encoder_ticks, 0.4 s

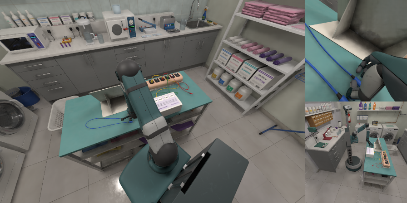R joints 14 48 131 -37 16, 497 -82 -3, 7 15 -99, 90 -44 0, 13, tips 17 27 107, 18 67 108, 6 43 74. Torso joints 668. Base. Head -44 50. Camera -5 120 815, 46 -44 -77, -69 -72 0
2203,2590,3538,1631,2226,13,17,27,107,18,67,108,6,43,74,668,0,0,2048,1552,2622

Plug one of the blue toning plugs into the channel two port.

2205,2597,3535,1627,2224,13,17,27,107,17,67,108,6,43,74,668,0,0,2048,1551,2622
